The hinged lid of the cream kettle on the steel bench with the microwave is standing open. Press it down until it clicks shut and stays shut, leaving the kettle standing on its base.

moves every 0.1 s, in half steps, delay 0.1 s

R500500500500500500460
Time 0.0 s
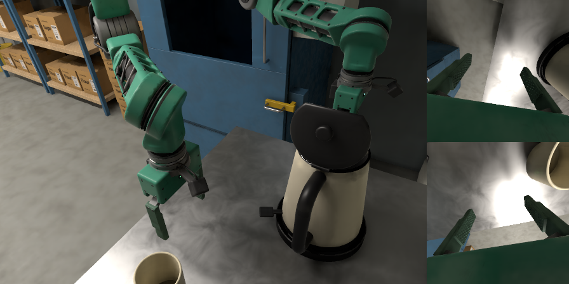C538 R472623347500600500442500418104e436559435 L569623401500600500443500418104e526551485

R510490497496496499460
R527472491491492495460
R549450486483486492500
R568432479477480491460
R580420478472476489460
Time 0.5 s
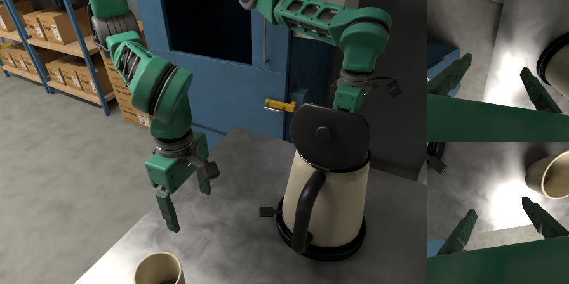C538 R479615345504600492448495414090e436558435 L569623401500600500443500418104e526551485

R581414474472476487460
R582412476472476485460
R584412478472476485460
R586414477472476485460
R585416473472476487460
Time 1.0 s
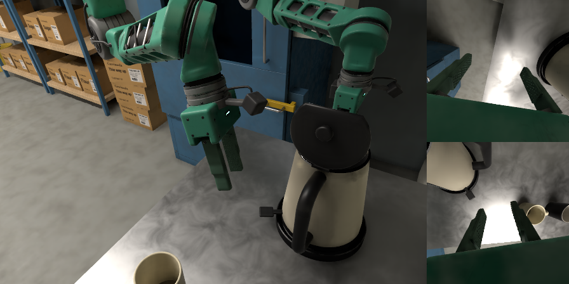C538 R498596340518594472464480409050e434558434 L569623401500600500443500418104e526551485

R586418475472476487460
R589416483470476486500
R575430491474480487500
R550454496483486492500
R526476495
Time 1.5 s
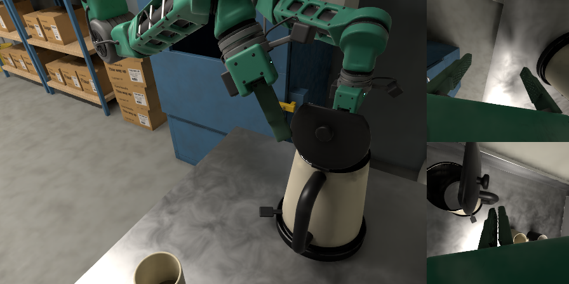C538 R521574336536582455480460411001e437558428 L569623401500600500443500418104e526551485

R510490499498496498500
hold
hold
hold
R510504513
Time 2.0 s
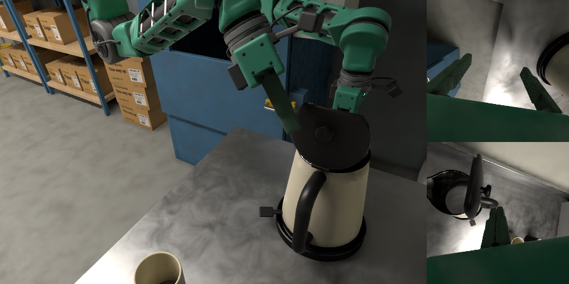C538 R523572336539580454482458411000e438558427 L569623401500600500443500418104e526551485

R522508530
R534512546
R541512553
R546518559
R546526561
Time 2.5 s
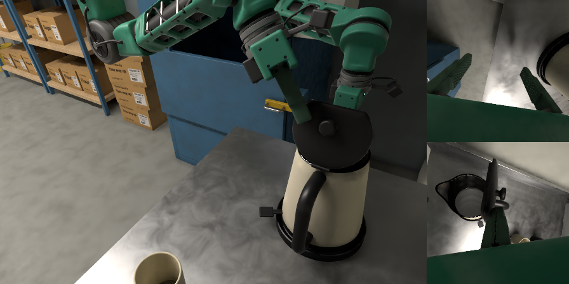C538 R529574344538580454482458411000e437558428 L569623401500600500443500418104e526551485

R541540557
R536550550
R527556539
R517552526
R508542513
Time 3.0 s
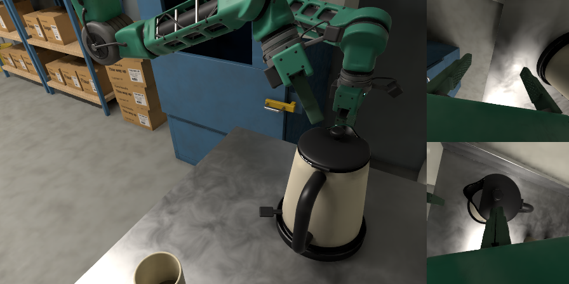C538 R539585358538580454482458411000e434559428 L569623401500600500443500418104e526551485

R503530508
R499522504
R495518505
R495518505
hold
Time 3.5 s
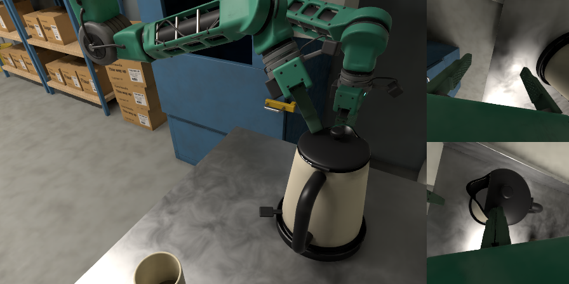C538 R540590359539580454482457411000e432559429 L569623401500600500443500418104e526551485

hold
R493502507
R491486509502500502540
R484464516502500502540
R478444519500500500540
R473438526500500500540
